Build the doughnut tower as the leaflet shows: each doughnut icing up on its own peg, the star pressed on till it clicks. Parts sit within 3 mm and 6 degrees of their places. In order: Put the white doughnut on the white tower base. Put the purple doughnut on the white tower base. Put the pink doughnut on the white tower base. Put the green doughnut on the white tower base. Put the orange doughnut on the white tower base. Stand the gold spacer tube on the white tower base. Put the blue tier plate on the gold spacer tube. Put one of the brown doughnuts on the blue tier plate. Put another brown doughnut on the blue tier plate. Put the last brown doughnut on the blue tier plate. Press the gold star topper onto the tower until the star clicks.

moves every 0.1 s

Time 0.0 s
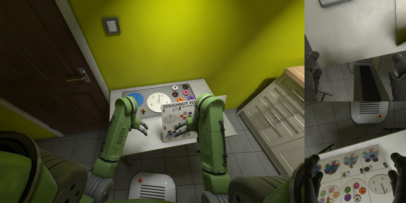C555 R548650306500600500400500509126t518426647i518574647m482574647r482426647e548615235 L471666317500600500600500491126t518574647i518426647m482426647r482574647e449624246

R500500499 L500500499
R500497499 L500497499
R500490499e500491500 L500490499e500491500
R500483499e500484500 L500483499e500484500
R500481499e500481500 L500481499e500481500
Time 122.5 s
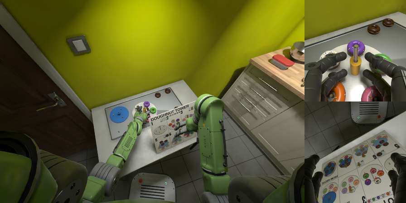C555 R548651306500600500400500509126t518426647i518574647m482574647r482426647e548614234 L482703374516551584598499481032t519524647i518476646m482477646r482523646e452636256

L497494487
L499493484
L501492480
L506495478
L511498478500501500500
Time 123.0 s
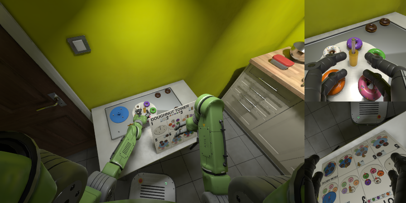C555 R548651306500600500400500509126t518426647i518574647m482574647r482426647e548614234 L482700366516551584598499481032t519524647i518476646m482477646r482523646e449635247

L514501478
L514502479499501500500
L512503482
L507507486
L502509489
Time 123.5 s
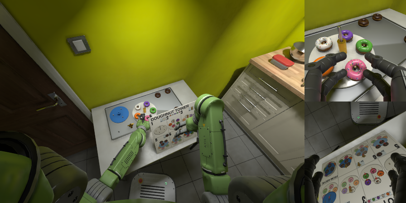C555 R548651306500600500400500509126t518426647i518574647m482574647r482426647e548614234 L488702356517552584598499480032t519524647i518476646m482477646r482523646e446637241

L500508492500501500500
L499505495
hold
hold
hold
L501502500
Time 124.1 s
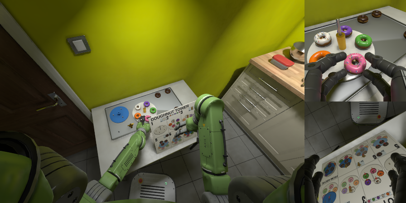C555 R548651306500600500400500509126t518426647i518574647m482574647r482426647e548614234 L488705354518552583598499480032t519524647i518476646m482477646r482523646e446638240

L501505501500500501500
L501507501
L500508500
L501507501
L500505501
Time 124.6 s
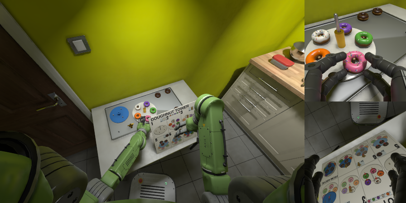C555 R548651306500600500400500509126t518426647i518574647m482574647r482426647e548614234 L489708355517553583598500480032t519524647i518476646m482477646r482523646e447640242

L500503502
L500502502
L500500503
L500499502
L500499502
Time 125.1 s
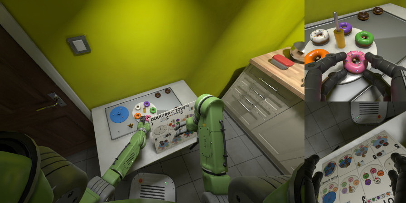C555 R548651306500600500400500509126t518426647i518574647m482574647r482426647e548614234 L489709356517552583598500480032t519524647i518476646m482477646r482523647e447640243

L500500501
hold
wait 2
L500500500t500505500i500494500m500494500r500506500
L500500501t500507500i500493500m500492500r500508500
L501499503r500506500
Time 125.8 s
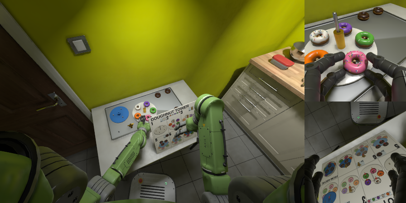C555 R548651306500600500400500509126t518426647i518574647m482574647r482426647e548614234 L489709357517553583598500480040t519529647i518472646m482472646r482528647e448640244

L502499504m500497500
L502499503
L501500502
L499500500
L497500499
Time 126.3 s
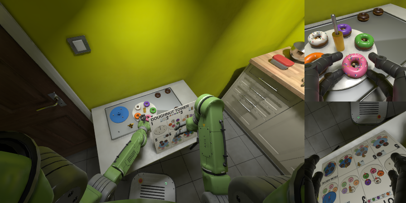C555 R548651306500600500400500509126t518426647i518574647m482574647r482426647e548614234 L489709359517553583598500480046t519531647i518469646m482469646r482531647e448640245

L497500498
L497499498
hold
hold
hold
L500499501t500505500i500494500m500494500r500506500
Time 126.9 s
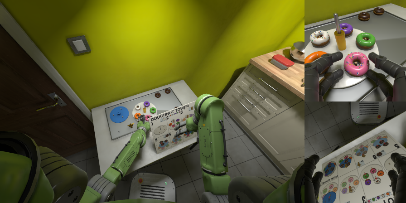C555 R548651306500600500400500509126t518426647i518574647m482574647r482426647e548614234 L488709358517553583598500479046t519531647i518469646m482469646r482531647e448640245

L501499502
L502499504
L502499506
L503498508
L503497509
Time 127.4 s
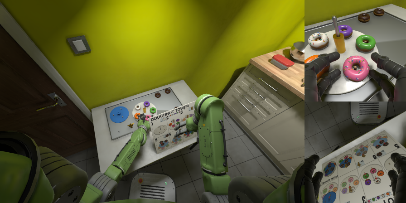C555 R548651306500600500400500509126t518426647i518574647m482574647r482426647e548614234 L489709361517552583598500480056t519536647i518464646m482464646r482536647e449640247

L503498508
L502499505
L500499503
hold
L498500499
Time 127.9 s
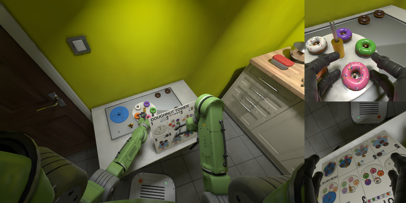C555 R548651306500600500400500509126t518426647i518574647m482574647r482426647e548614234 L490708364517553583598500480056t519536647i518464646m482464646r482536647e451639250

hold
hold
L500499500501500501500
hold
L500499499500500500500
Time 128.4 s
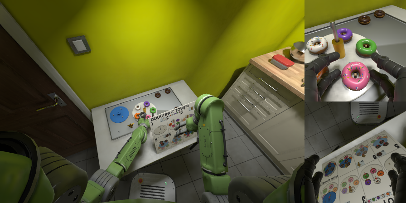C555 R548651306500600500400500509126t518426647i518574647m482574647r482426647e548614234 L490709364517552584598501480056t519536647i518464646m482464646r482536647e451640250

hold
hold
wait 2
L500498498
L500496495
L500493492500501500500
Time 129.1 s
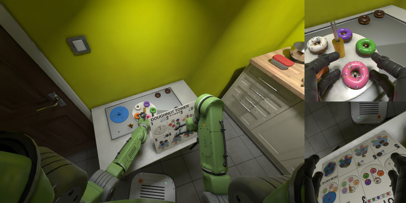C555 R548651306500600500400500509126t518426647i518574647m482574647r482426647e548614234 L490708363517552583598501480056t519536647i518464646m482464646r482536647e450639249

L499490491
L496486493
L494483495500499502500
L490482496498498504500
L487482498497497505500t500499500i500501500m500501500r500499500
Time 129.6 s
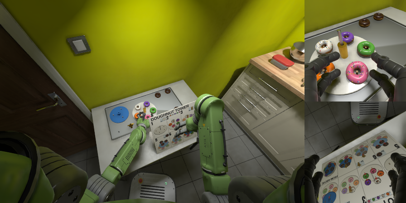C555 R548651306500600500400500509126t518426647i518574647m482574647r482426647e548614234 L487701360515554583598503480056t519536647i518464646m482464646r482536647e448635244

L482486499496496506500
L481490499496496507500
L487494499497497505500
L494497500
hold
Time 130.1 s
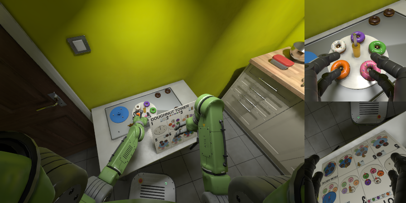C555 R548651306500600500400500509126t518426647i518574647m482574647r482426647e548614234 L480697360506559580598510484055t519535647i518464646m482464646r482536647e448632243

hold
L496499499499499502500r500499500
L492497499497498503500
L489496500496498504500
L487495500496497505500t500499500
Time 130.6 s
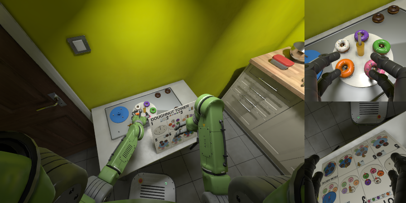C555 R548651306500600500400500509126t518426647i518574647m482574647r482426647e548614234 L477696360503562578598514486055t519535647i518464646m482464646r482535647e448631243

L483494499494496507500i500501500m500501500r500499500
L479492499491496508500t500499500i500502500m500502500r500498500
L476492500489496508500t500496499i500505499m500505499r500494499
L476492500488496507500t500498500i500502500m500502500r500498500
L477492501488496507500t500497500i500504500m500504500r500496500
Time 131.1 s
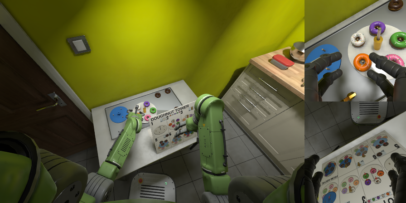C555 R548651306500600500400500509126t518426647i518574647m482574647r482426647e548614234 L466693359489573567596524489048t519532646i518468646m482468646r482531646e449627247

L478493501488496506500t499500500i500500501m500500501r500500501
L477495503488496505500t499500500r500501500
L477498504487496503500t500499500i500500501m500500501r500501500
L478499506486497502500t501500500i500501500m500501500
L478501507484497501500t501499500r500499500
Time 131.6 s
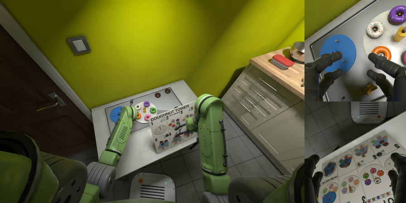C555 R548651306500600500400500509126t518426647i518574647m482574647r482426647e548614234 L454692361480585549595529489047t518531647i518468647m482468647r482532647e452623256

L478502508483498500500
L478503509482498499500i500501500m500501500
L478503509483498497500t500496499i500507499m500507499r500494499
L478503509485498495500t500499500i500502500m500502500r500498500
L477504508488498494500t500496500i500505499m500505499r500495499
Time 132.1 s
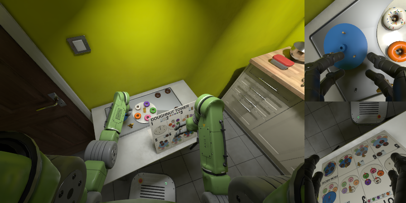C555 R548651306500600500400500509126t518426647i518574647m482574647r482426647e548614234 L443694365483596521597521484040t519528646i518473646m482473646r482528646e451618276

L477505508490498494500t500500501i500499500m500499500r500501500
L479507507491499494500
L481509506492499493500
L484511504493499493500
L488513503495500494500e489502520
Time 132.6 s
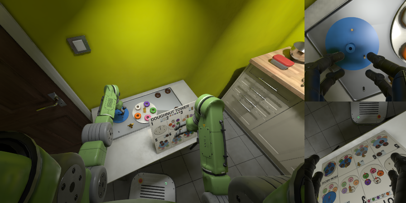C555 R548651306500600500400500509126t518426647i518574647m482574647r482426647e548614234 L433699368494600504599507484040t519528647i518472646m482472646r482528646e445614292

L491513502497501495500
L494512501498500496500
L496507501
L497506499
L499503499
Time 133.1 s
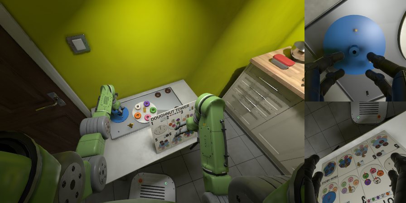C555 R548649306500600500400500509126t518426647i518574647m482574647r482426647e548613233 L430703369500600500599500484040t519528647i518472646m482472646r482529646e442614297

hold
hold
hold
L500501499r500499500
L499503499t500499499i500501500m500501500
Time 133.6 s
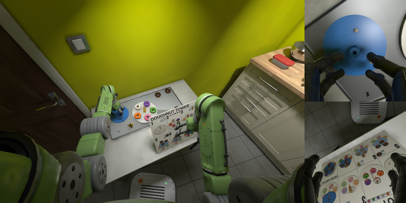C555 R548649306500600500400500509126t518426647i518574647m482574647r482426647e548613234 L430704369499600501599501484040t519528647i518472646m482472646r482528646e442615297

L499506498
L499509497500499499500t500499500r500499500
L500511497t500497499i500504499m500504499r500496499
L500511499t500499500i500501500m500501500r500499500
L500510500t500497499i500505499m500505499r500496499
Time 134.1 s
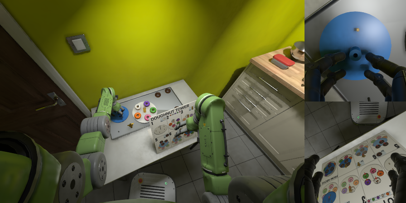C555 R548649306500600500400500509126t518426647i518574647m482574647r482426647e548613234 L429709369500600500599500485035t519526646i518474646m482474646r482526646e441616298

L500510499t500501501i500499501m500499501r500501501
L500507499r500501501
L500505499
L500502499
hold
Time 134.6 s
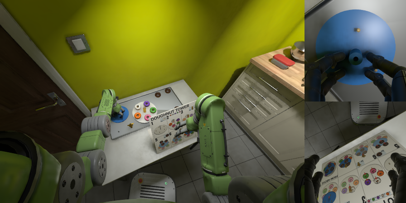C555 R548649306500600500400500509126t518426647i518574647m482574647r482426647e548613234 L429713369500600500599500485037t519527647i518474647m482474647r482526647e441617300

hold
hold
L501499499t500494500i500505500m500505500r500495500
hold
Lt500498499i500502499m500502499r500498499
Lt500494498i500510497m500510497r500491497
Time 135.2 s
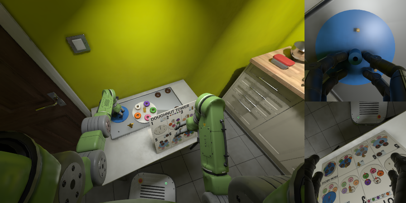C555 R548649306500600500400500509126t518426647i518574647m482574647r482426647e548613234 L429713369500600501599500485028t519522646i518478646m482478646r482522646e441617299

Lt500497500i500502500m500503500r500498500
Lt500497501i500503501m500503501r500497501
Lt500502501i500497501m500502501r500498501
hold
Lt500490496i500514495m500513495r500488495
Lt500479492i500529488m500525488r500476489
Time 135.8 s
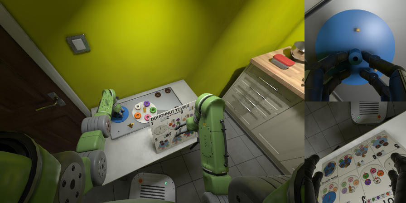C555 R548649306500600500400500509126t518426647i518574647m482574647r482426647e548613234 L429713369500600501599500485020t519518646i518482646m482487645r482514645e441617299

L500498499t500501501i500498501m500498502r500501502
L500496499t500494498i500509497m500501501r500499501
L500495499t500485494i500521491m500512494r500488495
L500493499t499483492i500524489m500517490r500483491
L501491499t499485494i500521491m500512494r500488494
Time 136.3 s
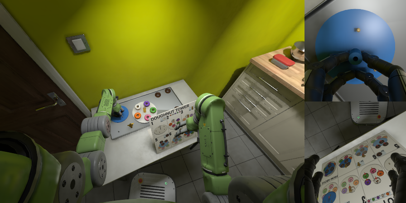C555 R548649306500600500400500509126t518426647i518574647m482574647r482426647e548613234 L429711369500600501599500485017t519516646i518483646m482495642r482506643e441617299

L501490499t500488496i500517494m500508497r500492497
L501488499t500490497i500515495m500506498r500494498
L500487498i500514495m500505498r500496498
L500487499t500492497i500511496m500503499r500498499
L500489499t500494497i500509497m500500501r500501500
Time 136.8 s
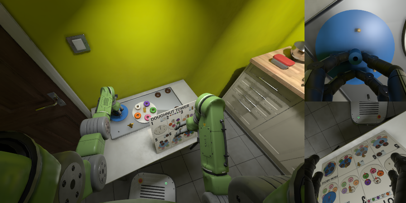C555 R548649306500600500400500509126t518426647i518574647m482574647r482426647e548613234 L429706368500600501599500485018t518517647i518483646m482495643r482507643e441615297

L501492499t500495498i500506498m500498501r500502501
Lt500496499i500505499m500497501r500503501e500506500
Lr500502501
Li499507498m500499500r500501500e500506501
Li499506498
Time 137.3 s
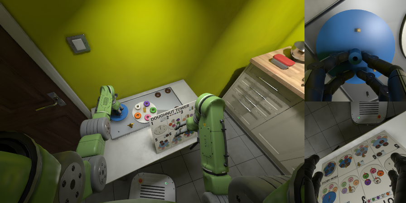C555 R548649306500600500400500509126t518426647i518574647m482574647r482426647e548613234 L429704368500600500599500485019t518517647i518482647m482492645r482510645e442616296

Lt500497499m500499501r500501501
L500497499i499504499m500498501r500502501
L500495499i499504499
L501492499t500498499i499503499m500498501r500502501
L501489499i499503499
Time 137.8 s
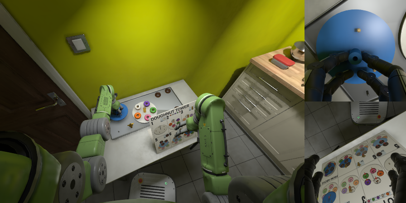C555 R548649306500600500400500509126t518426647i518574647m482574647r482426647e548613234 L429702369500600501599500485020t518518647i518482647m482490646r482512645e442616296

L502487499i499503499
L502484499i499504499
L504482499t500497499i499504498m500500499
L505481499499501500500i499505498r500499499
L507481501499502501500i499505498m500501499
